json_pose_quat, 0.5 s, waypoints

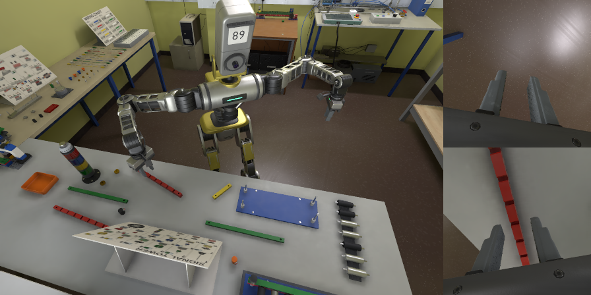R 217 -470 874, 0 0 -100, 65 -76 0, 36. L 201 499 927, 0 0 -100, -90 43 0, 29. Base. Camera 874 -273 1665, -65 17 -74, 29 96 -4
{"right": {"position": [0.217, -0.470, 0.874], "rotation": [0.002, 0.939, 0.345, 0.001], "gripper": 0.036}, "left": {"position": [0.201, 0.499, 0.927], "rotation": [0.001, 0.532, -0.847, 0.001], "gripper": 0.029}, "base": [0.000, 0.000, 0.000]}

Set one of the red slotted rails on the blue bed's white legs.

{"right": {"position": [0.222, -0.453, 0.796], "rotation": [0.002, 0.938, 0.345, 0.001]}}
